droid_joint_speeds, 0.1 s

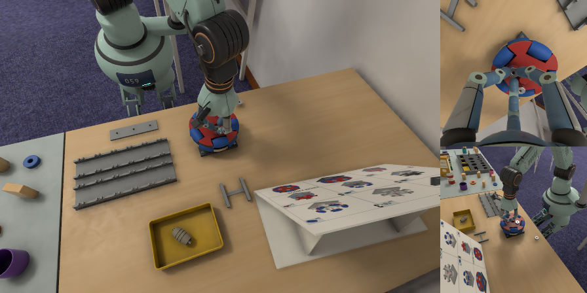R joints -31 29 85 -6 58 -167, 457 278 104, -1 -1 -100, -93 -36 1, 13, tips 0 -15 147, 13 7 147, -12 7 147. Torso joints 212. Base. Camera 791 215 572, -49 11 -86, 17 98 3

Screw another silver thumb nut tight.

[0.02, 0.07, 0.00, 0.00, -0.07, -0.01, 0.90, 0.000, 0.000, 0.000, 0.000, 0.000, 0.000, 0.000, 0.000, 0.000, 0.000, 0.000, 0.000, 0.00]
